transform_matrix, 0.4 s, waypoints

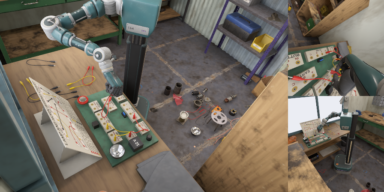R 488 -14 936, 37 -11 -92, 29 96 1, 0, tips 18 35 106, 18 56 108, 6 44 63, -10 43 56, -22 42 51. Base. Camera 1211 182 1791, -67 -3 -74, -19 97 14
matrix: -0.882 0.288 0.372 0.488 0.268 0.957 -0.106 -0.014 -0.387 0.006 -0.922 0.936; gripper: 0.000; thumb: 0.018 0.035 0.106; index: 0.018 0.056 0.108; middle: 0.006 0.044 0.063; ring: -0.010 0.043 0.056; little: -0.022 0.042 0.051
base: 0.000 0.000 0.000

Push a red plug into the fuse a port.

matrix: -0.738 0.250 0.626 0.500 0.216 0.968 -0.131 0.029 -0.639 0.038 -0.768 0.936; thumb: 0.018 0.040 0.104; index: 0.019 0.052 0.106; ring: -0.010 0.043 0.057; little: -0.021 0.041 0.052
base: 0.000 0.000 -0.001
